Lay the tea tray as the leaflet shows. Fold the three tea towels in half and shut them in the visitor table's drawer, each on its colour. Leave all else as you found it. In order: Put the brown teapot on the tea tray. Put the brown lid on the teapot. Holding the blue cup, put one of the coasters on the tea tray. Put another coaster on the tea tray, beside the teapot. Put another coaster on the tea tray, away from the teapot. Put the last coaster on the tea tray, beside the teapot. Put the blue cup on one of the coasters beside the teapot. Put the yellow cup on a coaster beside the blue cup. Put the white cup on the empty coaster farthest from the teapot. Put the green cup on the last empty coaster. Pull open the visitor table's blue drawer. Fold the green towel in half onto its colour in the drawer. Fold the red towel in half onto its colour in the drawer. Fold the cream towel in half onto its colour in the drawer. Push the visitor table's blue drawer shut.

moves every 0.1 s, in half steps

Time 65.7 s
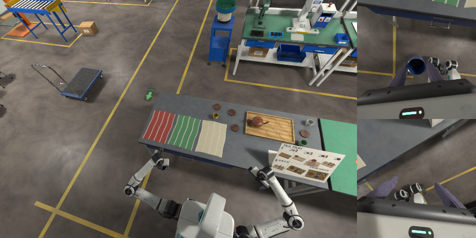C558 R614829305499600500562500421128e647791244 L441827331500600499600500500056e391795286

L503500503 B490500517
R502500501
B500500504
B502500509
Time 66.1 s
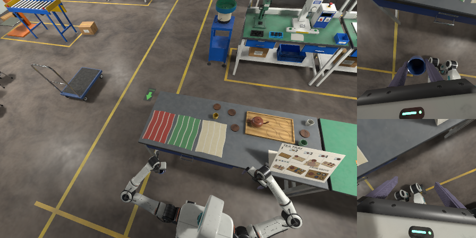C558 R611829306499600500564500423128e645791246 L437827326500600499600500503056e388794280

B503500517
B504500524
B505501531
B507501537
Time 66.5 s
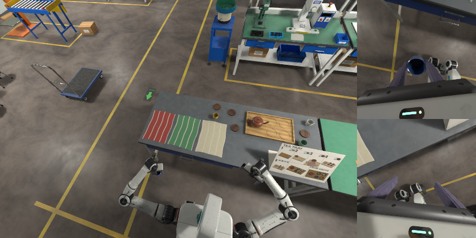C558 R605829314499600500570500428128e644791257 L430827322500600499599500510056e385794273

R497500501 L498500499 B508500542
B509500548
B509500554
B510501558
